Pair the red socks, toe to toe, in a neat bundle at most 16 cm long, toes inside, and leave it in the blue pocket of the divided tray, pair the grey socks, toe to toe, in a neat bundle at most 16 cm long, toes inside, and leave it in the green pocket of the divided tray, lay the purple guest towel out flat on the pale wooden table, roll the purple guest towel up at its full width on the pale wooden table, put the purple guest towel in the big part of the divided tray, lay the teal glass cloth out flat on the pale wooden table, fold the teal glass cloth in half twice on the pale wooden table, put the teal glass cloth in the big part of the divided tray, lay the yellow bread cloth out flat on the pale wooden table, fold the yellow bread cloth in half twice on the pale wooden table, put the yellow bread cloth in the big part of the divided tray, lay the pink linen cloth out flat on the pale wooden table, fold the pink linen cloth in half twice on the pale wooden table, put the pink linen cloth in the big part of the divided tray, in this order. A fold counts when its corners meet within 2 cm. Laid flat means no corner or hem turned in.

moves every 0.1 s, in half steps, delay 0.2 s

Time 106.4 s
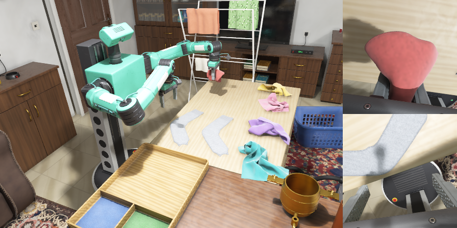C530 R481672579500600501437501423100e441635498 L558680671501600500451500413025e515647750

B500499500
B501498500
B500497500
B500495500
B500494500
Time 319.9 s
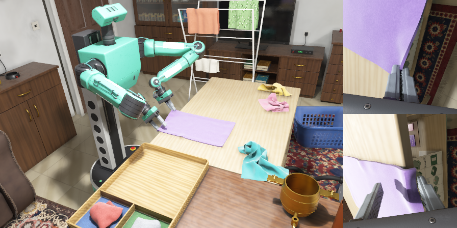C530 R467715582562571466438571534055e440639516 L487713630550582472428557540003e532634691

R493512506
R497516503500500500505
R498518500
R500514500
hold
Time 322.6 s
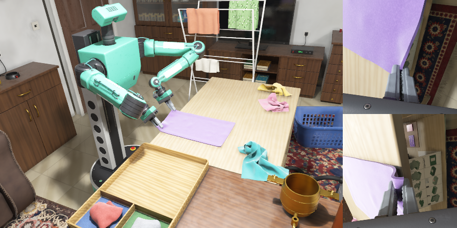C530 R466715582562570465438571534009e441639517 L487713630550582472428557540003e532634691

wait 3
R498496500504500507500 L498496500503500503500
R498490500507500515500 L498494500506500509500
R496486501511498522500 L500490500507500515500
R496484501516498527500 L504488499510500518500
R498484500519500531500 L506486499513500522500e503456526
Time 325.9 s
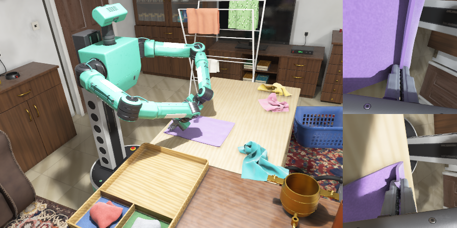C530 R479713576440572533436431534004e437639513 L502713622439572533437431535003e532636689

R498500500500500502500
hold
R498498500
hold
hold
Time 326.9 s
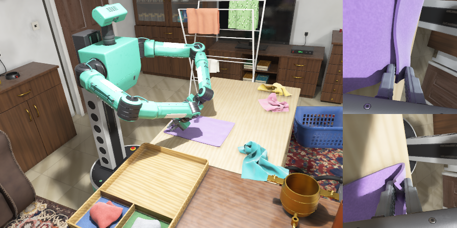C530 R479712576439572533437430534017e437639514 L503712622439572533437431535017e532635689

R522490489 L524490487500500500503
R528492486 L529490484
R530490485498500498508 L527488484500500498506
R520480490494500489500 L517482486496500491500e500482492
R509470494490500480509 L507476492490500482507e504466507
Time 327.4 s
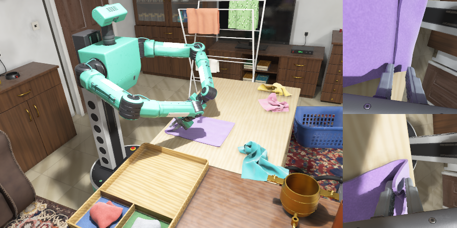C530 R484710573439572534437430534017e440638516 L509710619439572533437431535026e531635686

R501458496486500474500e483450479 L500460500486500474500
R502452498484500471504 L500450502484500471504
R503454497483500469500 L502452500483500469500
R502466500484500471500 L502464498484500471500
R498474500484502471500 L498474498484500471500
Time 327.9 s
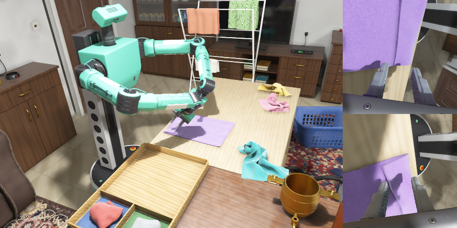C530 R487701571455586524425449541036e435626511 L511701617454585525425448541037e532623693

R493480504484500471504 L492478500483500469503
R485480507483500469500 L484478503483500469500e497460523
R480480512483500469500 L477480505484500471500
R477482517483500469500 L471484508484500471500
R474486520484500471503 L467486509485500468504
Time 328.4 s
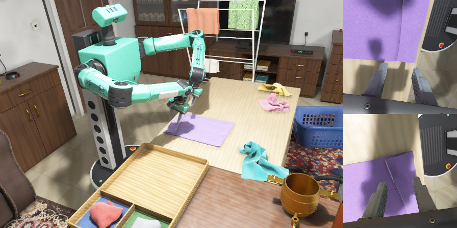C530 R485695572480597511415477547040e429616506 L509695617480597511415477547040e532613700

R469488525484500471500 L464488512483500469500
R465490526485500470500 L460490513484500471500
R468492523489500476500 L462494514487500476500e496480499
R475494518490500484500 L470496511490500484500
R486498509494500491500 L485498505496500491500
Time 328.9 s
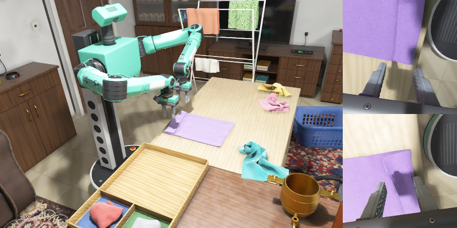C530 R478692578507600496413508548043e426610506 L500692620506600496413507548044e531607702

R495498503 L495500503
L498500500500500500500
hold
R498500500500500498503 L496500501500500500503
R495514503499498494500e502502502 L491512504497498495500
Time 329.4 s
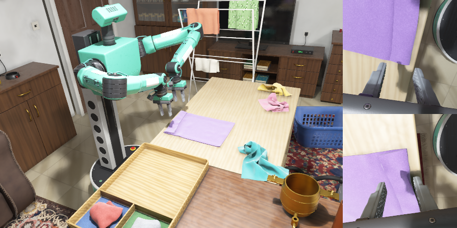C530 R476692580512599493413514548043e427609506 L498692621512599493413514548044e530606702

R489530504496494489490 L485528505494496489490
R486542503490492482500 L479542507490494482500
R484550501487492476500 L477548505489492476497
R488550501490492480500 L482550500490492480500
R494546499495494487500 L493544495493494487500
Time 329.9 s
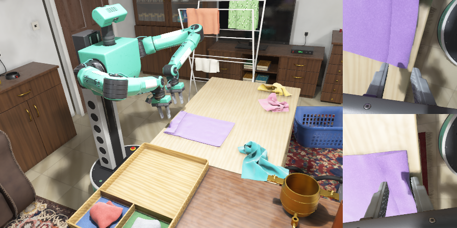C530 R474698580523597489413525543036e429613507 L495699622522597489414525544035e531611697

R502542498 L502542498496498493500e501528477
R504538499498500498503 L504540499
R508532498 L506534499
R511530496500500500495 L508530498
R511522496 L511520496
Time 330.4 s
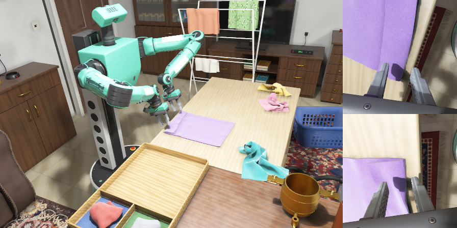C530 R474710580531594486414534539039e431621508 L494710621531594485415534540035e532619691

R509512496e502504502 L509512496
R504504499e505498505 L506506499
hold
L498498500
hold
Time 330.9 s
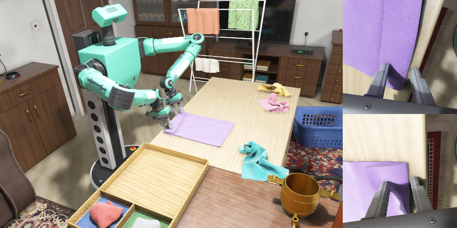C530 R476714579531594486414534539034e432622508 L496715620531594485415534540035e532621691

hold
R500498500
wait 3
R498500500
L500500500
R498502500 L500502500
R500502500
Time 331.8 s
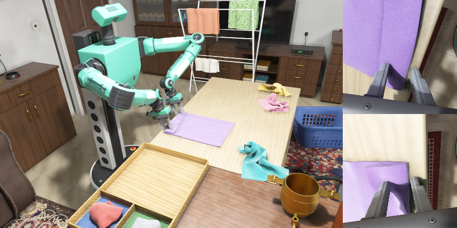C530 R476715578531594486414534539034e432622508 L496715620531594485415534540035e532621691

R502502500500500500490 L500502500500500500493
R504504499500500498490 L504504499
R505504497500500498492 L506504499500500500488
R503500497 L506500499500500500492
R505500497500500500495 L503500497500500500490
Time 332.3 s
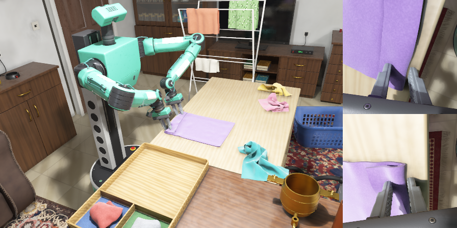C530 R477715578531594486415534539020e432623508 L497715620530594485415534540023e532621691

R506500499 L505500497500500500495
R504502499500500500494 L506504499500500500495
R504502499 L506502499
R503502497500500500497 L502502500500500500494
L504502499
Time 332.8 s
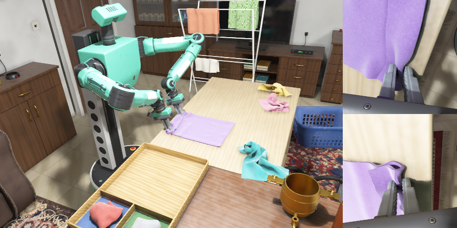C530 R478715578531594486415534539010e432623508 L498715619530594485415534540012e532621692

R500502498
hold
R500502500 L500502502
R500500500
hold
L498502502
hold
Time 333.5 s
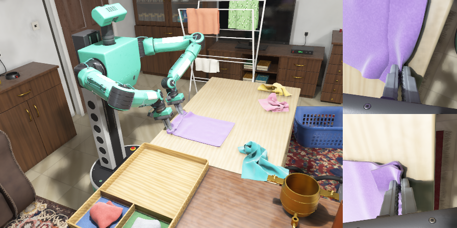C530 R479715577531594486415534539006e432622508 L499714619530594485415534540007e532620692

R498502500
hold
L498502500
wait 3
L498500502
hold
L500502502
hold
L498502500
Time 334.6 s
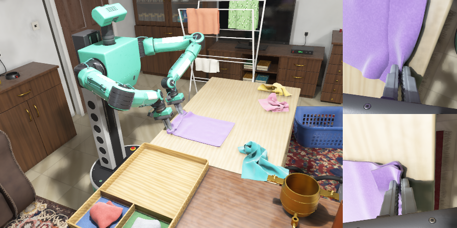C530 R479715577531594486415534539006e432623508 L499714619530594485415534540006e532620692

hold
hold
hold
R498500500
hold
R500502500 L498500502
hold
R498500500
hold
R498502500 L498502500
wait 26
R494494501503500505500 L495496505503498505500
R491486504505500513500 L489490506506498511500
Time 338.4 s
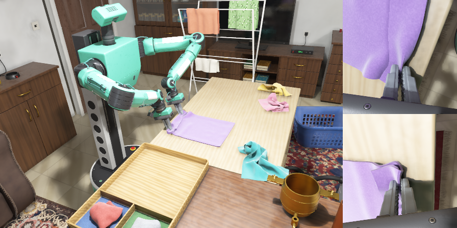C530 R479715577531594486415534539006e432623508 L499714619530594485415534540006e532620692

R489478504509500521500 L489482506510500518500
R491472504512500526500 L493476504512500526490
R498470500515502530500 L500474500515500530500
R505472497515502532500 L507474494515500532500
R509482494515500534500 L511480494515500534500
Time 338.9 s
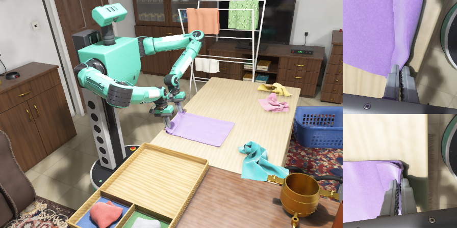C530 R477710578513599494410515542005e430618507 L497710620514599494410515542004e532616695

R513490495515500534500 L515486493515500534500
R517494494515500534500 L517492492515500534500
R523494491515500532500 L518492490515500532500
R523494491515500532500 L521494491515498532500e501520487
R525494491515500532500 L522494489515500532500e501522484
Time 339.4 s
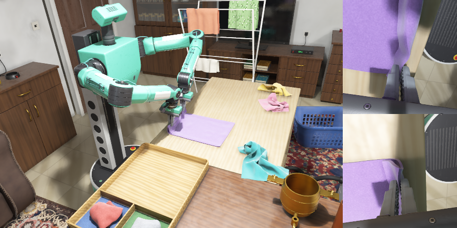C530 R482707576484598508411482542005e432620508 L502706618485599508411483542004e532618697

R525496491513500532500e534524525 L522498489515500534500e500530473
R526500488513500532500e539524530 L522502489515500534500e500538469
R526506488515500532500 L522506489513500534500e500538463
R520518488515500532500 L520516490515500532500
R520516488515500532500 L520516488515500532500
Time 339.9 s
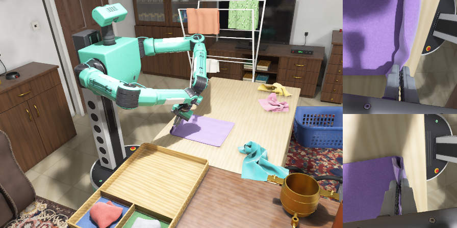C530 R489707573457588520420452537005e440626514 L508707615457588520420452537004e532625690

R516520490513500530500 L514522491515500530500
R513518493511500524500 L513522495511500524500
R507514496508498517500 L510518498508500517500
R502508500 L504510501
R498502500500500502500
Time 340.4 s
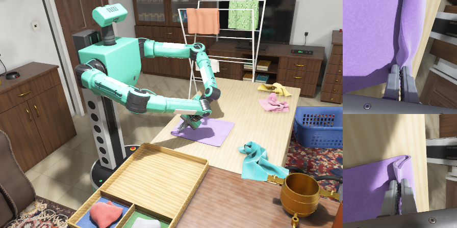C530 R494711570437572529434431530005e447637523 L513712612438573529434431531004e531636681

hold
hold
R500496500500500500503 L500496500500500502515
R500494500498500498514 L500492500
R504490499 L504490499
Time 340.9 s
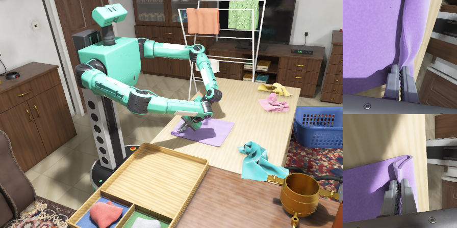C530 R494711570437572529435430530007e448637523 L513712612437572529435431530011e531636681

R507488496 L507490496
R519488492 L519490492
R526488488500500500503 L526490488500498500503
R528488488 L528488488e497496474
R523486491499500496506 L523486491500500498507
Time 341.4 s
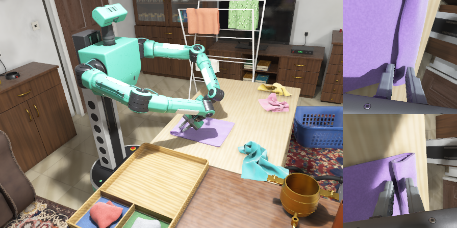C530 R498709569437572529435431531022e449636525 L517710611436572529435430530022e530636679

R515478495495500487500 L515476493495502487500
R507470496489500476507 L507468496489500476506
R502460498485500468500 L502460500485500468500
R498458502485500466503 L500458500485500466504
R498464502485500468500 L500464500485500466500e503448534
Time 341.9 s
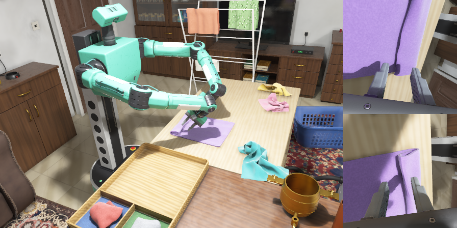C530 R502703567448582524425443535035e447629522 L521704609447581524426442534035e531628682

R496474501485500468500e474454475 L498474502485500468500e502454530
R490482502485500468500e472456475 L493482506485500470500e500462531
R485482505485500468504e470456476 L487482505485500468503
R477488509487500470500 L478488511487500468500
R475484509487500468500 L474484512487500468500
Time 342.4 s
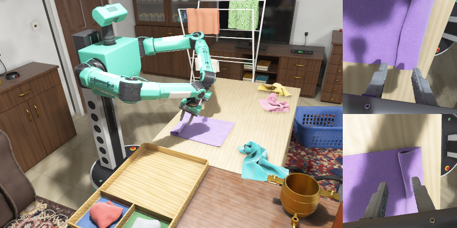C530 R500697568474596511413472541042e439617514 L520698610473596512413471540042e532616691

R468486511485500468500 L467488517485500468500
R465486516485500468503 L461488519485500468503
R461490517485500468500 L455490520485500470500
R459492517487500470500 L455490518485500470500
R463492516491500475500 L461492517489500476500e494476501
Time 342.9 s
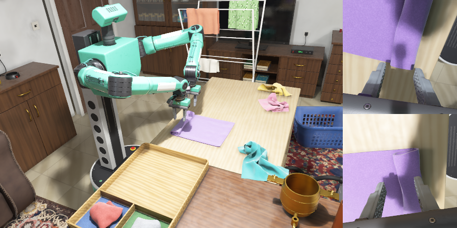C530 R492694571502600498409503542045e431608509 L511695614501600499409502542045e531607699

R470494515492500483500 L468494515492500483500
R481496508496500491500e498488500 L482496510496500491500
Re500492502 L493500506499500496504
hold
L500500500500500500497
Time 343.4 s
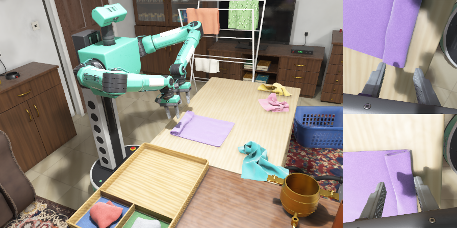C530 R486693574516598492411518542045e428604508 L505694617515599492411517541049e530603699

hold
hold
hold
R493508506496500493500 L495508503499500494500
R487520507493502487503 L491520504495502487500
R481532508487502478500 L489530504491504477503
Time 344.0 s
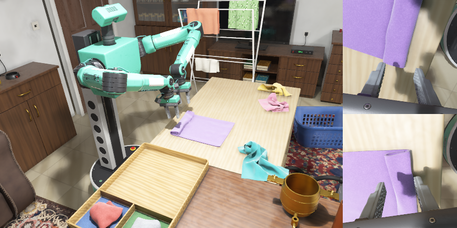C530 R486693574516598492411518542045e428604508 L505694617516598492411517541046e530603699

R481538508486502472500 L490534502488504472497
R483540508488502474500 L492536500486502474500
R493538504491502479495 L495536497490502480500
R498536500494502489500 L502534498493502487500
R502536498e513524505 L506536499e503522487
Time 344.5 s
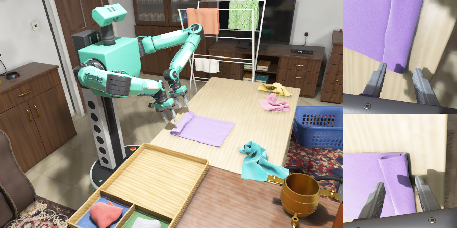C530 R482702576535592482417539540048e432611509 L503702617534592483417538540043e531609693

R505534497e509520504 L510534498e502520489
R511532496e506520501 L511532494
R511526496e504518499 L511524494
R511516496500500500503e504512501 L511516496
R505506497
